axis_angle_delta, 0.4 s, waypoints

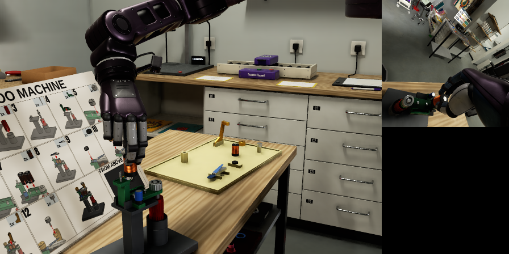R 486 61 185, 5 2 -100, -30 95 0, 13, tips 13 25 104, 20 50 105, 5 52 105, -8 35 49, -18 35 44. Base. Camera 435 683 402, -6 -96 -27, -100 7 0

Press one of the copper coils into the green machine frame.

position: -0.3 0.1 -0.8; rotation: 1.00 0.06 0.00 0.6; gripper: 0.0; thumb: 0.0 0.7 -0.2; index: -0.1 -0.3 -0.1; middle: 0.0 -0.4 -0.2; ring: 0.0 0.0 0.0; little: 0.0 0.0 0.0
base: 0.0 0.0 0.0
